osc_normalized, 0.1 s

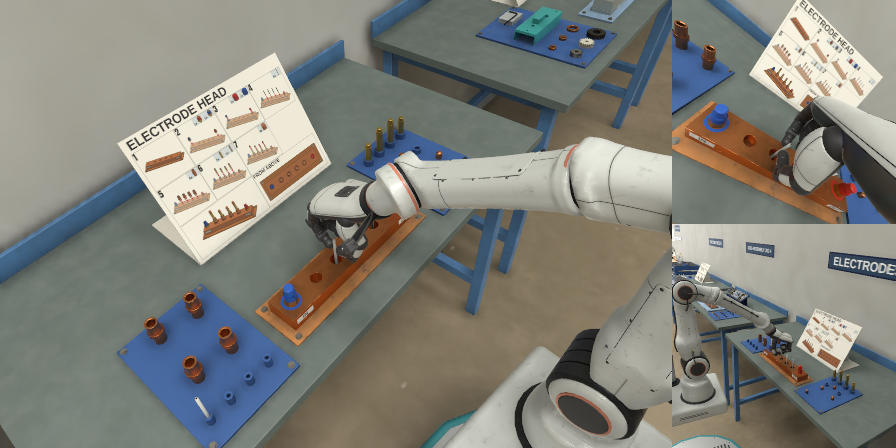R 559 67 58, 6 1 -100, 99 9 7, 0, tips 24 51 154, 26 81 157, 10 62 94, -14 59 84, -31 58 77. Base. Camera 46 449 826, 54 -41 -73, -66 -75 -7

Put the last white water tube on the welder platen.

[-0.007, 0.017, 0.072, 0.000, 0.000, 0.000, 0.93, 0.000, 0.000, 0.000, 0.000, 0.000, 0.000, -0.003, 0.003, 0.011, 0.000, 0.003, 0.008, 0.000, 0.000, 0.000, 0.000, 0.000, 0.000]
